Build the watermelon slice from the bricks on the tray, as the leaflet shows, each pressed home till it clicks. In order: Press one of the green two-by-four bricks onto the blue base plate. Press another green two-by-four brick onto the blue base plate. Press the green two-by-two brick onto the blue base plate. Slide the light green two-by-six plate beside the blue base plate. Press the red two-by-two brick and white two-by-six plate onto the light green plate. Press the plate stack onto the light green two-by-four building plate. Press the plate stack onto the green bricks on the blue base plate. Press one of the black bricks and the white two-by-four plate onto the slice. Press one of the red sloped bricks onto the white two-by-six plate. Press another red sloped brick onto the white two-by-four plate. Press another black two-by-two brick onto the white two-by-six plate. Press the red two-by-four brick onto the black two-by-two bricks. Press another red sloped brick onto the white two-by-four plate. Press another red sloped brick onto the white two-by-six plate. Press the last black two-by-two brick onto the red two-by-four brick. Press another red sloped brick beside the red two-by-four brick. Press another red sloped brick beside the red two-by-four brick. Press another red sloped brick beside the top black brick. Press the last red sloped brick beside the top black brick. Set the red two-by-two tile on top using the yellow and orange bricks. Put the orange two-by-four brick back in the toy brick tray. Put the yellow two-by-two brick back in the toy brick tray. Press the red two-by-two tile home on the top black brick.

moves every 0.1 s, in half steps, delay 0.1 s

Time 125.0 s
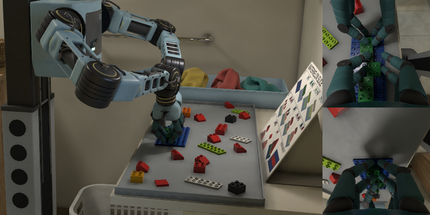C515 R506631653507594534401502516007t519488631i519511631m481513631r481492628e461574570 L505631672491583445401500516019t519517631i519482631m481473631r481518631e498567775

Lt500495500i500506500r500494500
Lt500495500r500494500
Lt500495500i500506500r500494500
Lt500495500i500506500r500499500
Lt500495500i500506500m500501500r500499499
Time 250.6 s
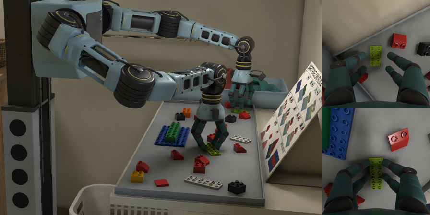C515 R537634646499600500597501524026t518479631i519521631m481521631r481479631e481579595 L576628755498600501444500417046t518531631i519469631m481469631r481531631e503557769

R502504482500544500500
R501506480500546500500
R501506480500548500500
R501506480500548500500
R501506480500548500500m500499500
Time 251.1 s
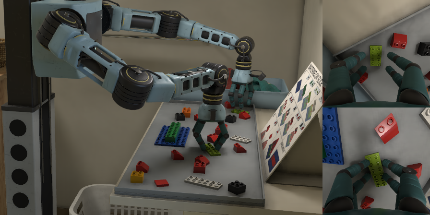C515 R538634644499600501600501495026t518478631i519521631m481522631r481479631e480581595 L576628755498600501444500417046t518531631i519469631m481469631r481531631e503557769

R501506480500548500500
R501506480500548500500e496502497
R501508480500548500500
R501506480498548500500
R501506480498548500500
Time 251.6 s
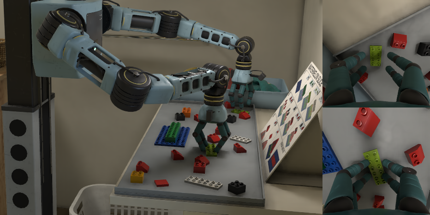C515 R538634641500600501593501463027t518478631i519521631m481522631r481479631e479581594 L576628755498600501444500417046t518531631i519469631m481469631r481531631e503557769

R500506482498548500500
R500508482500548500500
R498506484500548500500
R496506484500548500500
R492506487500548500500
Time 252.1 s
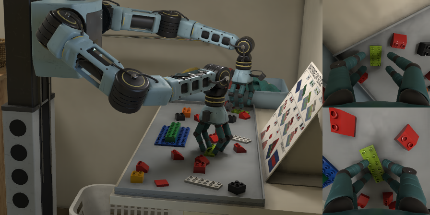C515 R539634639500600501576501435027t518477631i519521631m481522631r481479631e477583593 L576628755498600501444500417046t518531631i519469631m481469631r481531631e503557769

R490506489500548500500
R489506489500548500500
R489506489500548502500e493506495
R489506489500548502500m500497500
R489506489500548502500
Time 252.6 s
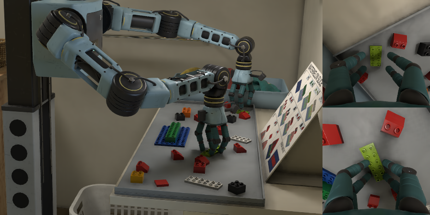C515 R538634637501600501550500414026t518478631i519521631m481523631r481479631e476584592 L576628755498600501444500417046t518531631i519469631m481469631r481531631e503557769

R489506491500548500500
R489506491500548500500
R489508491500550500500
R487508490500550502500
R485508492500548502500
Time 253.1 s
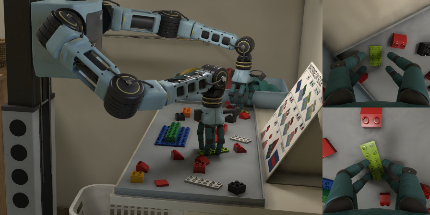C515 R537634636501600501519501402027t518478631i519521631m481522631r481479631e474586591 L576628755498600501444500417046t518531631i519469631m481469631r481531631e503557769

R481508492500546500500
R471508496500536500500
R460506499500526500500
R444506503e473510479
R434506505
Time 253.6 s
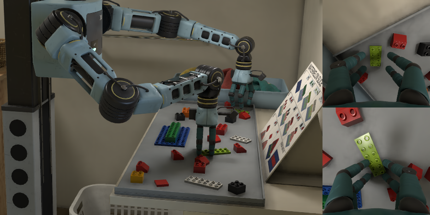C515 R533634636501600501490501400026t519479631i519521631m481521631r481479631e471589590 L576628755498600501444500417046t518531631i519469631m481469631r481531631e503557769

R424506506
R420506509
R419504511
R421504511
R420504509
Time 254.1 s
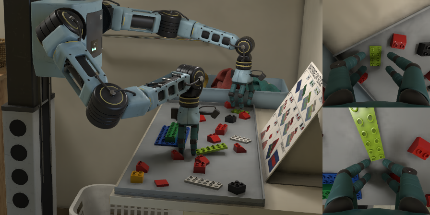C515 R519635637502600501488501401026t519479631i519521631m481520631r481480631e463591584 L576628754498600501444500417046t518531631i519469631m481469631r481531631e503557769

R422504508500500502500
R432504507
R446504505
R464504505
hold
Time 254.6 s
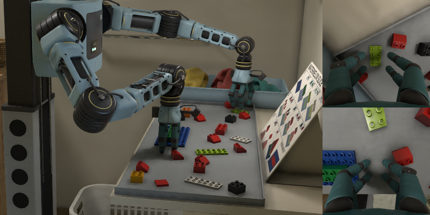C515 R506635639501600501488501401025t519479631i519521631m481520631r481479631e456592580 L576628754498600501444500417046t518531631i519469631m481469631r481531631e503557769

hold
hold
hold
R496504499
hold
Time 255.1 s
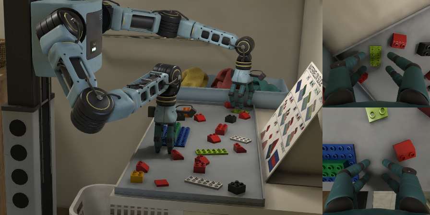C515 R503635639501600501488501401025t519479631i519521631m481520631r481480631e455593580 L576628754498600501444500417046t518531631i519469631m481469631r481531631e503557769

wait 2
R506490499t500495500i500506500m500506500r500494500e512492498
R518478498m500507500
R548472498500494500500t500495500i500505500m500506500r500495500
R574474498500486500500
R596480497500480500500
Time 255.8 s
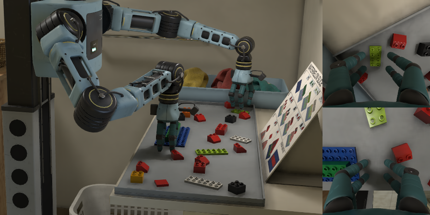C515 R506632639500600501488501401034t519475631i519525631m481526631r481475631e458591580 L576628754498600501444500417046t518531631i519469631m481469631r481531631e503557769

R606486496500476498500
R611492497500474498500
R615496497500474498500
R615498497500474498500m500499500
R613498497499476496500
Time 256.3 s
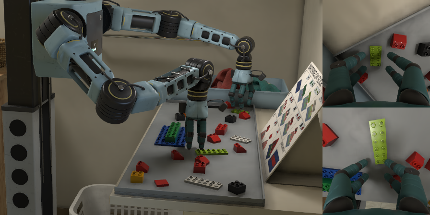C515 R528630638499600501505501400036t519474631i519526631m481527631r481474631e471587589 L577628754498600501444500417046t518531631i519469631m481469631r481531631e503557769

R594500496499484496500
R570502495
R540502495
R518500496
hold
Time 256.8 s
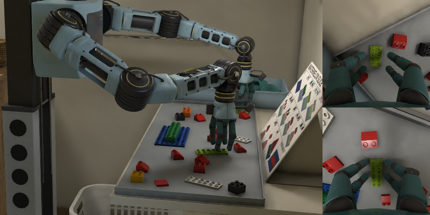C515 R546630638499600501515501401036t519474631i519526631m481526631r481474631e481582599 L577628755498600501444500417046t518531631i519469631m481469631r481531631e503557769

hold
hold
hold
Rt500514500i500491501
hold
Ri500491500
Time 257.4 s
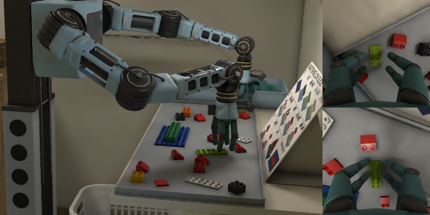C515 R547630637500600500515500401033t519476631i519525631m481526631r481474631e481582599 L577628755498600501444500417046t518531631i519469631m481469631r481531631e503557769

Ri500491499
Ri500494499
hold
hold
hold
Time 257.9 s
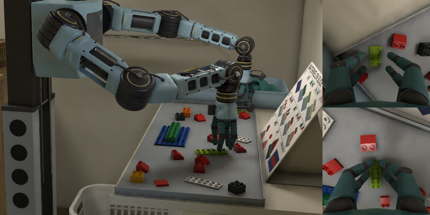C515 R547630637500600500515500401009t519488631i519513631m481526631r481474631e481582599 L577628755498600501444500417046t518531631i519469631m481469631r481531631e503557769

hold
R504504503
R511512507
R511518507
R504520503
R500516500
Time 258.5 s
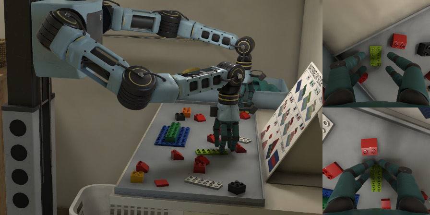C515 R549632638500600500515500401009t519488631i519513631m481526631r481474631e482582601 L577628755498600501444500417046t518531631i519469631m481469631r481531631e503557769

R496512499
R494506497502504500500
R487502496502510500500
R479500493500516500500e492502483
R472500490500522500500
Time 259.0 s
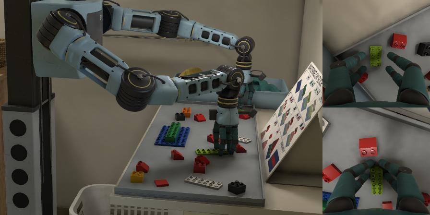C515 R548635638500600501512501401009t519488631i519513631m481526631r481474631e481583601 L577628755498600501444500417046t518531631i519469631m481469631r481531631e503557769

R468500486500526500500
R466500486500528500500
R464500487500528500500
R460500491500526500500
R455500496500518502500
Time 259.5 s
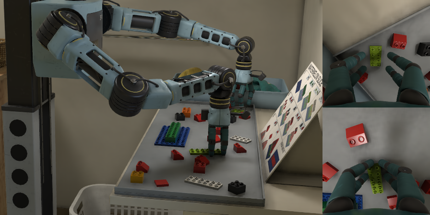C515 R542635636501600501493501400008t519488631i519512631m481526631r481474631e477585595 L576628755498600501444500417046t518531631i519469631m481469631r481531631e503557769

R449500499
R446498501
R442498502
R442498504
R442500506
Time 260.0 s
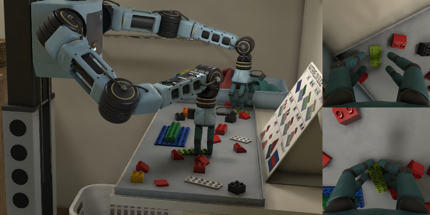C515 R532634636501600501487501401009t519488631i519513631m481526631r481474631e471588590 L576628754498600501444500417046t518531631i519469631m481469631r481531631e503557769

R442500506
R441500508
R441498508
R440498506e475502479
R440500506
